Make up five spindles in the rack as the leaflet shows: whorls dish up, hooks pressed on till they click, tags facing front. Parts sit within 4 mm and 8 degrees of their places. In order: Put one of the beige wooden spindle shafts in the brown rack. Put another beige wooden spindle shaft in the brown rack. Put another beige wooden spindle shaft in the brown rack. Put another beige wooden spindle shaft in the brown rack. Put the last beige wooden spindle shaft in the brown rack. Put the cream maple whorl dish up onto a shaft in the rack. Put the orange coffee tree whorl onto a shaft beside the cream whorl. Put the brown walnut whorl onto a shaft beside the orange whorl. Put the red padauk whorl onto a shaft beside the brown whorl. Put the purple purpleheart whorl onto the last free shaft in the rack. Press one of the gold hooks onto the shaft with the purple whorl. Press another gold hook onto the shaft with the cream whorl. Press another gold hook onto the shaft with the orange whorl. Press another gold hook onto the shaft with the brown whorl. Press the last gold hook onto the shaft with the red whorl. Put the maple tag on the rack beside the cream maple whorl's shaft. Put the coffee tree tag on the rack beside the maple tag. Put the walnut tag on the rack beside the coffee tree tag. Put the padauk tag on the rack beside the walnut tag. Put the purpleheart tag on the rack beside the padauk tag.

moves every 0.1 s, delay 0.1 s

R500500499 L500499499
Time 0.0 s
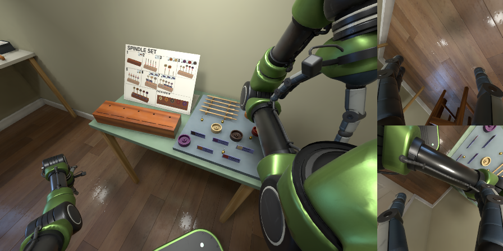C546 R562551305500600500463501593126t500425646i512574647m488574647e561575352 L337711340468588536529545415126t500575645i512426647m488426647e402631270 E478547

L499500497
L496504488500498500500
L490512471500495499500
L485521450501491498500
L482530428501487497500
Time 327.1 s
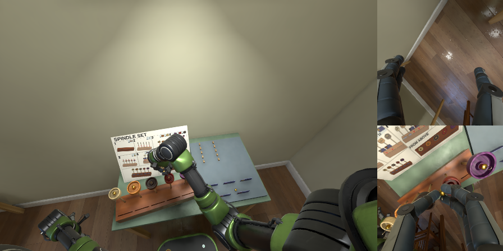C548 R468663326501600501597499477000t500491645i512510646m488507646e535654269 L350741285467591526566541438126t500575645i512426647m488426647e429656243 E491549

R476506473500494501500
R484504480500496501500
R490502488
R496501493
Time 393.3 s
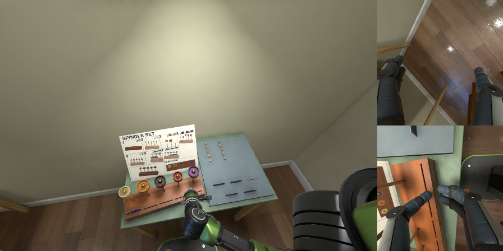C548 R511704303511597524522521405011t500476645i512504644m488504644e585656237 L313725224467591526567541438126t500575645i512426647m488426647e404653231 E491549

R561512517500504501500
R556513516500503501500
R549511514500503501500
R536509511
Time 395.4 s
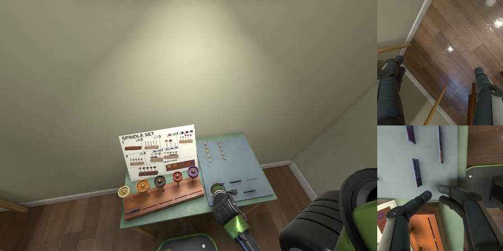C548 R540711312511597522517520404011t500476645i512504644m488504644e580648209 L314726224468591526567541438126t500575645i512426647m488426647e405653231 E491549

B500454499
B499458499
B499471500
hold
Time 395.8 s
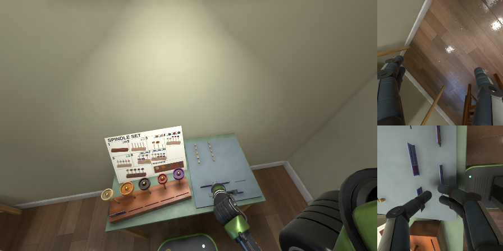C548 R540706312510597522517520404011t500476645i512504644m488504644e576643208 L314719224466591525567542438126t500575645i512426647m488426647e403648231 E491549

hold
hold
hold
hold
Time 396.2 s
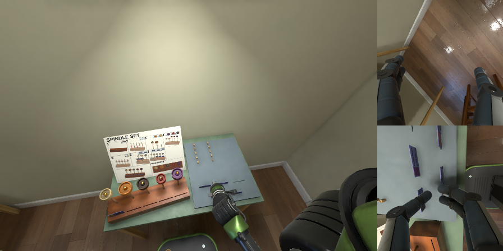C548 R537706312511597523517521404011t500476645i512504644m488504644e579643210 L311721224468591526567541438126t500575645i512426647m488426647e403647231 E491549

hold
hold
hold
hold
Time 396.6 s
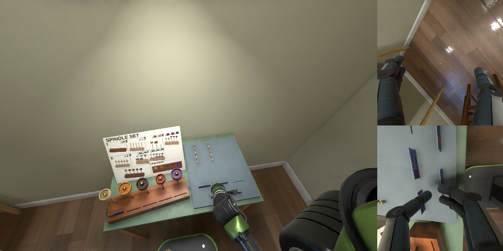C549 R534710310510597522518520404011t500476645i512504644m488504644e574647207 L309724220467591525567542439126t500575645i512426647m488426647e400652228 E491549

hold
hold
hold
R502502499
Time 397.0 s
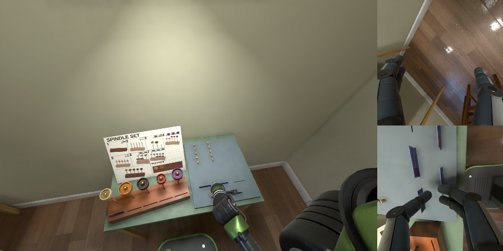C548 R538706312511597522517520404011t500476645i512504644m488504644e578643209 L312720224467591526567541438126t500575645i512426647m488426647e404648231 E491549

R501505498
R499509497500499500500
R498513497
R499515497500499500500
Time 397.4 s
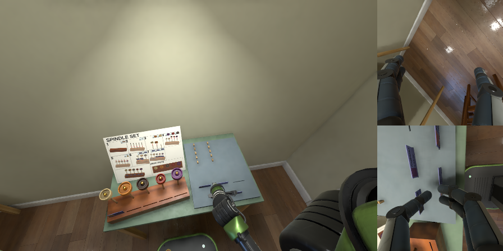C549 R534712310510597522518520404011t500476645i512504644m488504644e576647208 L309724220467591525567542439126t500575645i512426647m488426647e400652228 E491549

R500516498
R501515499
R501514500
R501512501
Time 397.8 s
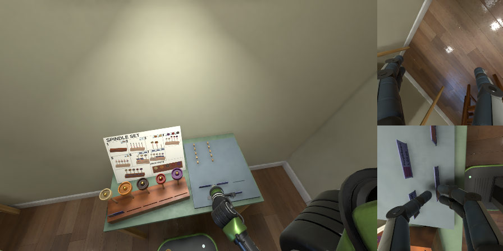C549 R534717309510597522519520404011t500476645i512504644m488504644e576647209 L309724220467591525567541439126t500575645i512426647m488426647e401652228 E491549

R501510502
R501507502
R501505502
hold
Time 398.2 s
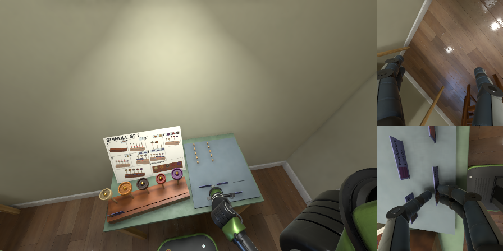C549 R533720310510597522519520404011t500476645i512504644m488504644e576648210 L309724220467591525567541439126t500575645i512426647m488426647e401652228 E491549

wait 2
Rt500503501i500497498m500497498
hold
Rt500503501i500497498m500497498
Rt500503501
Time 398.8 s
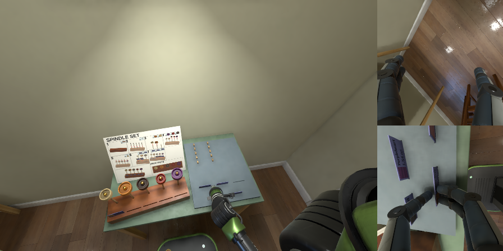C549 R534721310510597522519520404008t500478646i512502643m488502643e575648210 L309724220467591525567541439126t500575645i512426647m488426647e401652228 E491549

Rt500504501
Rt500505500
Rt500506500
Rt500506499
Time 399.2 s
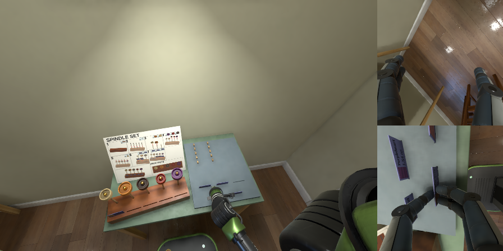C549 R534721310510597522519520404002t500482647i512501642m488501642e575648210 L309724220467591525567541439126t500575645i512426647m488426647e401652228 E491549

Rt500506499
Rt500507498
Rt500508498m500499500
Rt500508497i500498499
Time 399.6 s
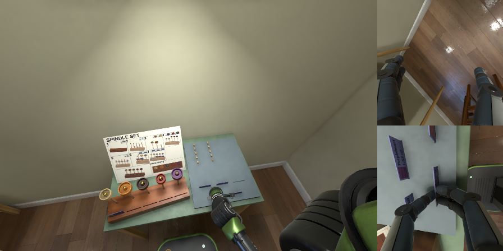C549 R534721310510597522519520404000t500487646i512502642m488502642e575648210 L309724220467591525567541439126t500575645i512426647m488426647e401652228 E491549

Rt500509497i500497499m500497499
Rt500509496i500496498m500496498
Ri500495498m500495498
R501499499
R501497499
R501495499
R501492500
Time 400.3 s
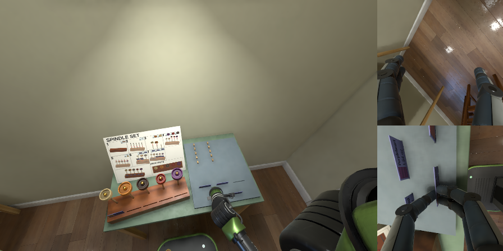C549 R534721310510597522519520404000t500488646i512502642m488502642e575648210 L309724220467591525567541439126t500575645i512426647m488426647e401652228 E491549

R502490500
R502489500
R501487500
R501483500
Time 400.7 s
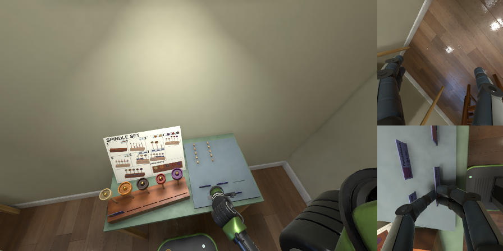C549 R534717310510597522519520404000t500488646i512502642m488502642e575648209 L309724220467591525567541439126t500575645i512426647m488426647e401652228 E491549

R498479499
R485477495500499500500
R470478490500498500500
R456481487
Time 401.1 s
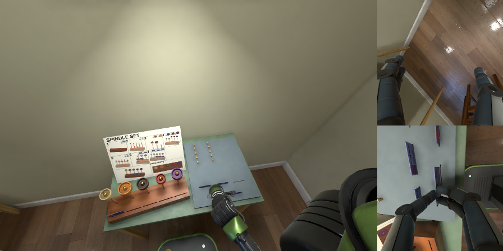C549 R531710309510597523520520404000t500488646i512502642m488502642e577647209 L309724220467591525567541439126t500575645i512426647m488426647e401652228 E491549

R450485487500498500500
R447488488500498500500
R446491488500497501500
R444494487
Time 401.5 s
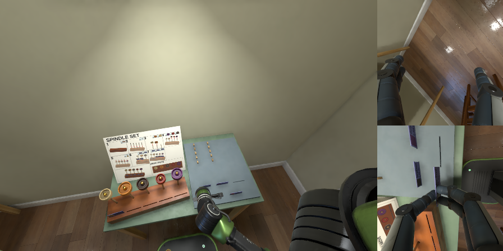C549 R514705305510597523522521405000t500488646i512502642m488502642e585651225 L309724220467591525567541439126t500575645i512426647m488426647e400652228 E491549

R443497487500498501500
R442499489499498500500
R443500490499498500500
R443500491499498500500
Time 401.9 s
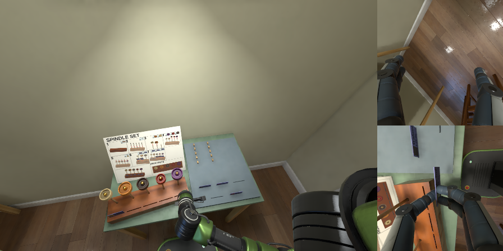C549 R494704301509597524525521405000t500488646i512502642m488502642e577657240 L309724220467591525567541439126t500575645i512426647m488426647e401652228 E491549

R444501490499498500500
R443500490499498500500
R443499490499498500500
R443498490500498501500
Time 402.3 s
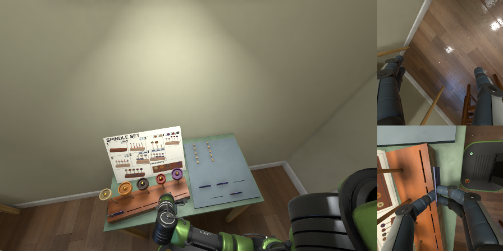C549 R475704297509597523527520406000t500488646i512502642m488502642e561661248 L309724220467591525567541439126t500575645i512426647m488426647e401652228 E491549

R443498490500498501500
R443499490500498501500
R442499491499498500500
R443499490499497501500
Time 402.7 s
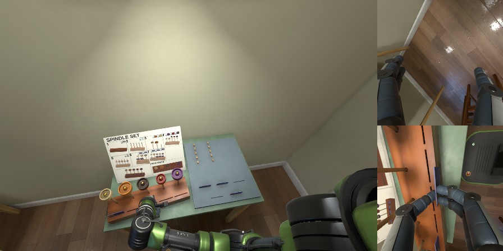C549 R455704294508597524529521406000t500488646i512502642m488502642e543661251 L309724220467591525567541439126t500575645i512426647m488426647e401652228 E491549

R446499491
R457499491500498501500
R468499494
R474501496
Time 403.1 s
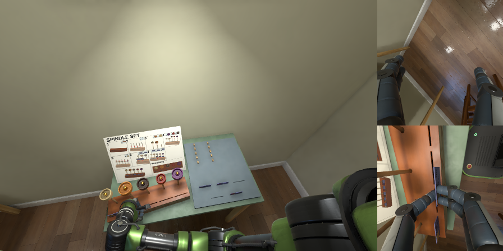C548 R440700294508597523530520407000t500488646i512502642m488502642e529654255 L312720224467591525567541438126t500575645i512426647m488426647e404648231 E491549

R474502498
R476503500
R481503501
R488503501
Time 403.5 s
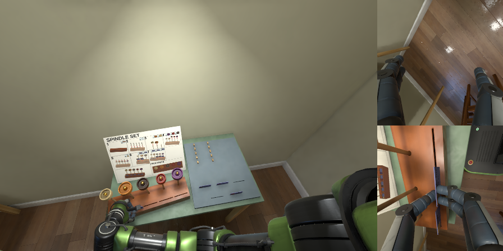C549 R428705290507597523531520407000t500488646i512502642m488502642e517655253 L310724220467591525567541439126t500575645i512426647m488426647e401652228 E491549

R493503500
R496502500
hold
hold
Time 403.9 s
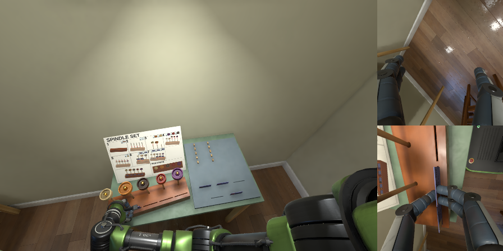C548 R429702293507597523530520407000t500488646i512502642m488502642e516649255 L312720224467591525567541438126t500575645i512426647m488426647e404648231 E491549

hold
hold
hold
R502499499
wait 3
R501499499
R501499500501499499500
R501499501501499498500
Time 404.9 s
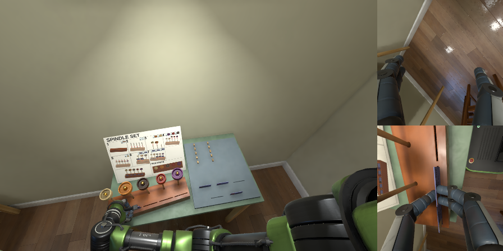C548 R429702293507597523530520407000t500488646i512502642m488502642e516649255 L312720224467591525567541438126t500575645i512426647m488426647e404648231 E491549

hold
R502500501
R502501500
hold
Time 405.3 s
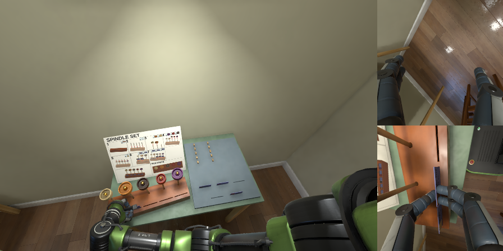C548 R429702294509597524532520407000t500488646i512502642m488502642e515649255 L312720224467591525567541438126t500575645i512426647m488426647e404648231 E491549

R501501500
R500501500
R500502500
R501502499
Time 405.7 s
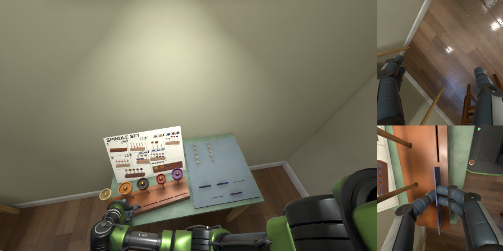C548 R429703294509597524532520407000t500488646i512502642m488502642e515649255 L312720224467591525567541438126t500575645i512426647m488426647e404648231 E491549

R501502499
R501502499
R501502499
R501502499
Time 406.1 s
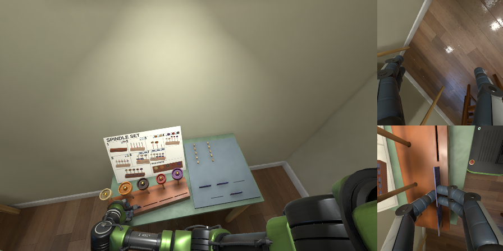C548 R429704294509597524531520407000t500488646i512502642m488502642e515649255 L312720224467591525567541438126t500575645i512426647m488426647e404648231 E491549

R501502499
R501499500
hold
hold
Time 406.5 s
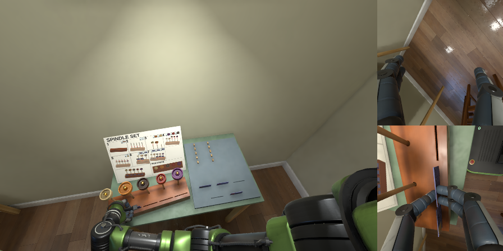C548 R428704294509597524532520407000t500488646i512502642m488502642e515649255 L312720224467591525567541438126t500575645i512426647m488426647e404648231 E491549

hold
hold
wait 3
R501499500
hold
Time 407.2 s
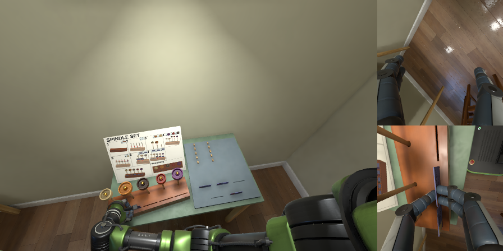C548 R428704294509597524531520407000t500488646i512502642m488502642e515649256 L312720224467591525567541438126t500575645i512426647m488426647e404648231 E491549

hold
hold
hold
R501500499
hold
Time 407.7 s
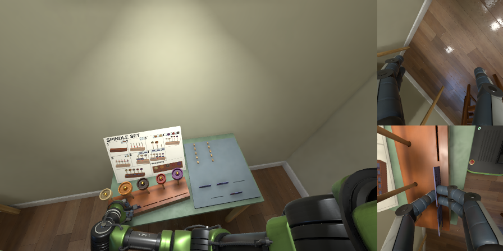C548 R428704294509597524531520407000t500488646i512502642m488502642e515649256 L312720224467591525567541438126t500575645i512426647m488426647e404648231 E491549

R501501499
R501501499
R502502499500500501500
hold
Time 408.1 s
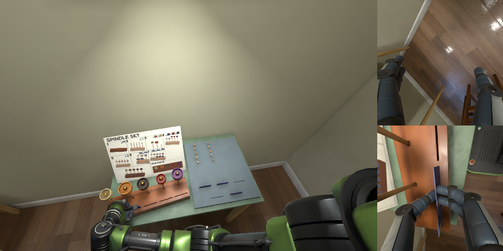C548 R428704294509597524531520407000t500488646i512502642m488502642e515649256 L312720224467591525567541438126t500575645i512426647m488426647e404648231 E491549

R502502500500500502500
R501499500500500500500t500502499m500499499
R501499500500500500500t500503499m500498498
Rt500504499
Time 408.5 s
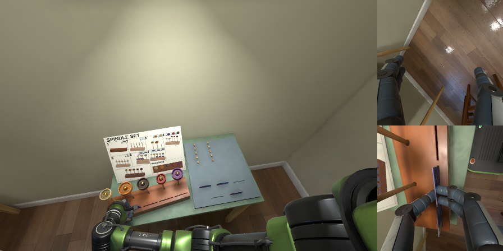C548 R428704294508597524531521407000t500487646i512501642m488502642e516649256 L312720224467591525567541438126t500575645i512426647m488426647e404648231 E491549

Rt500507498i500497499m500497498
Rm500496498
Rt500508497i500498499m500495498
R502499499
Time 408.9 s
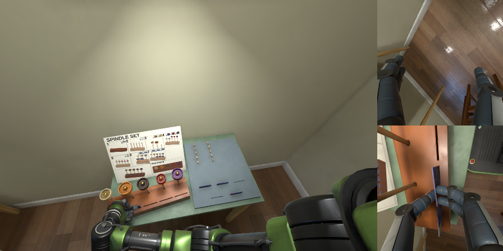C548 R428704294508597524531521407000t500487646i512501642m488502642e515649255 L312720224467591525567541438126t500575645i512426647m488426647e404648231 E491549

hold
R502498499
hold
R502497499
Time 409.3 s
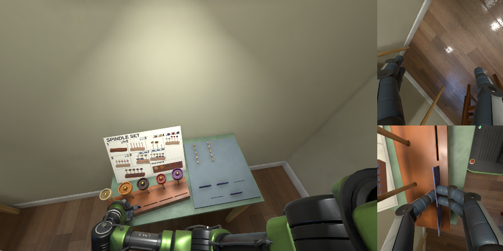C548 R428704294508597524531521407000t500488646i512502642m488502642e516649255 L312720224467591525567541438126t500575645i512426647m488426647e404648231 E491549

hold
hold
hold
hold
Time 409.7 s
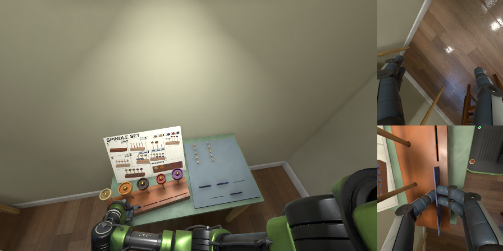C548 R429703294508597524531521407000t500488646i512502642m488501642e516649255 L312720224467591525567541438126t500575645i512426647m488426647e404648231 E491549

hold
R500499499
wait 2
R501500500
R501501500
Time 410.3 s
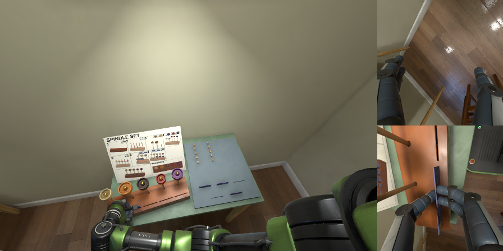C548 R428703294508597524531521407000t500488646i512502642m488501642e516649255 L312720224467591525567541438126t500575645i512426647m488426647e404648231 E491549

hold
R501501499
R501501499500500501500
R501502499
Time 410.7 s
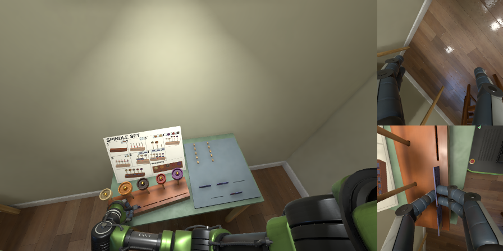C548 R428704294508597524531521407000t500488646i512502642m488501642e516649255 L312720224467591525567541438126t500575645i512426647m488426647e404648231 E491549

R502502500499500502500
hold
R502501500499500502500
R501501499500500502500
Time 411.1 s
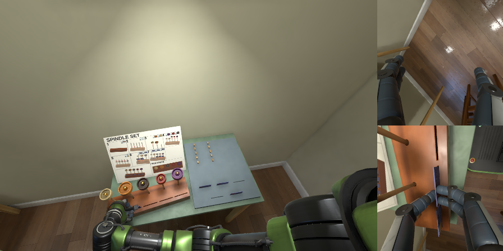C548 R429705294506597524531520407000t500488646i512502642m488501642e516649256 L312720224467591525567541438126t500575645i512426647m488426647e404648231 E491549

R501502499500500502500
hold
R501501500
R501501499
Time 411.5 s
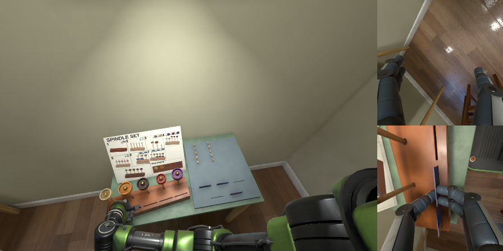C548 R428705294505597523531521407000t500488646i512502642m488501642e517650255 L312720224467591525567541438126t500575645i512426647m488426647e404648231 E491549

R501502499
hold
R501499500
Rt500503499m500499500
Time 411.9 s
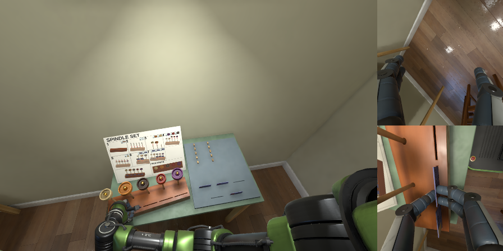C548 R428706294504597523531521407000t500488646i512502642m488501642e517650255 L312720224467591525567541438126t500575645i512426647m488426647e404648231 E491549

Rt500504498i500498499
Rt500506498
Rt500508497m500498499
Rt500509497m500497499
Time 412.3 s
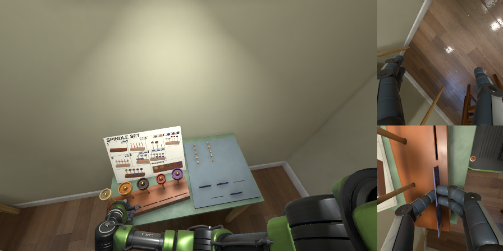C548 R428706294504597523531521407000t500488646i512502642m488502642e517650256 L312720224467591525567541438126t500575645i512426647m488426647e404648231 E491549

R501500499t500497499i500502502m500500501
Ri500502502
Ri500503502m500501501
Rt500497499i500501501m500502502
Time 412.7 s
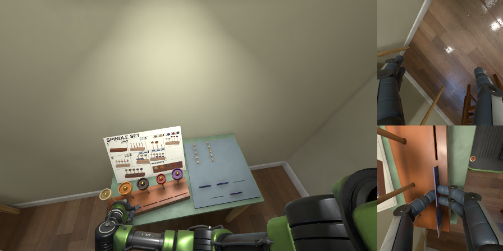C548 R428706294504597523531521407001t500485645i512504644m488502643e517650255 L312720224467591525567541438126t500575645i512426647m488426647e404648231 E491549

Rt500496499i500500499m500502501
Rt500495500i500499499m500501500
Rt500493501i500499500
Rt500494501i500500501
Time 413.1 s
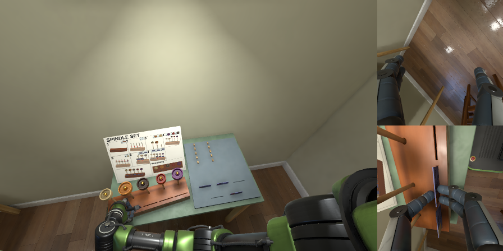C548 R428706294504597523531521407006t500481645i512504643m488504644e517650255 L312720224467591525567541438126t500575645i512426647m488426647e404648231 E491549

R501499499
hold
hold
R501498499
R501496500
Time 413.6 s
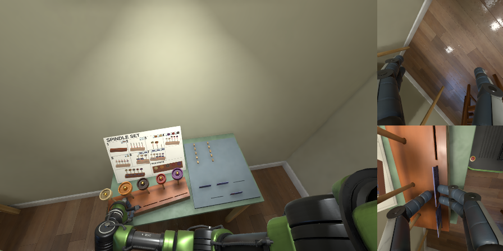C548 R428706294504597523531521407011t500476645i512504644m488504644e517650255 L312720224467591525567541438126t500575645i512426647m488426647e404648231 E491549

R501493499501500501500
R501491499502500501500m500500501
R502489498503500501500
R502488497504500501500
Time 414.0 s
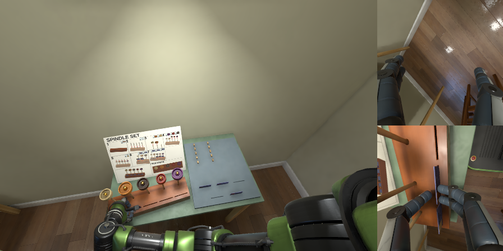C548 R428703294504597524531522407011t500476645i512504644m488504644e518650255 L312720224467591525567541438126t500575645i512426647m488426647e404648231 E491549

R504487496505500501500
R505489494504500501500
R509491491
R513493489
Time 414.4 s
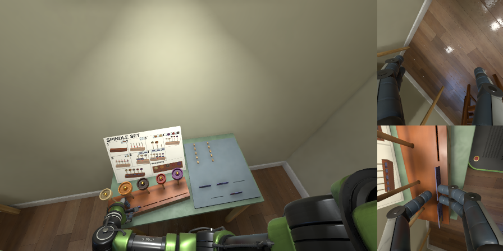C548 R429699293502596529530527409011t500476645i512504644m488504645e519651254 L312720224467591525567541438126t500575645i512426647m488426647e404648231 E491549

R516495491
R519497495
R529498500499500498500
R540499504499501497500
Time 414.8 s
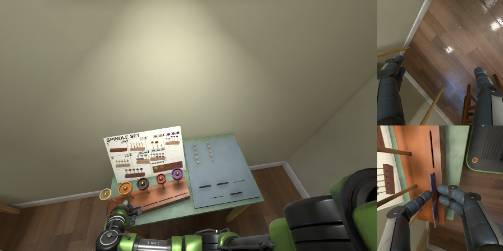C548 R434698290502596529530527409011t500476645i512504644m488504645e524652253 L312720224467591526567541438126t500575645i512426647m488426647e404648231 E491549

R552499507498501497500
R559499509499502497500
R564499512499502498500
R565499515499503498500
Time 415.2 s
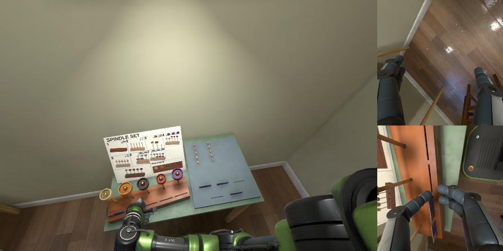C548 R452698292506596528530525408011t500476645i512504644m488504645e537656253 L312720224467591526567541438126t500575645i512426647m488426647e404648231 E491549

R564501518499503498500
R563502519499503498500
R563502519499503498500
R563502519499503499500
